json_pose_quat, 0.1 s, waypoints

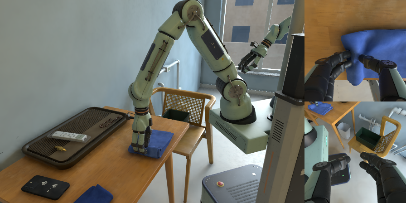R 361 -94 974, 12 61 -78, 97 -23 -3, 26, tips 0 -25 176, 15 23 178, -15 24 178. L 45 672 779, 0 0 -100, 76 -65 0, 19, tips 0 20 175, 15 -20 177, -15 -21 177. Camera -782 872 1384, 87 -26 -41, -30 -95 -4
{"right": {"position": [0.361, -0.094, 0.974], "rotation": [0.216, -0.744, -0.580, -0.251], "gripper": 0.026, "thumb": [0.000, -0.025, 0.176], "index": [0.015, 0.023, 0.178], "middle": [-0.015, 0.024, 0.178]}, "left": {"position": [0.045, 0.672, 0.779], "rotation": [0.002, -0.909, -0.417, 0.000], "gripper": 0.019, "thumb": [0.000, 0.020, 0.175], "index": [0.015, -0.020, 0.177], "middle": [-0.015, -0.021, 0.177]}}

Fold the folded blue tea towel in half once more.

{"right": {"position": [0.361, -0.093, 0.974], "middle": [-0.015, 0.025, 0.178]}, "left": {"position": [0.045, 0.672, 0.778], "rotation": [0.001, -0.910, -0.414, 0.000], "gripper": 0.000, "thumb": [0.000, 0.013, 0.173], "index": [0.015, -0.015, 0.176], "middle": [-0.015, -0.015, 0.175]}}
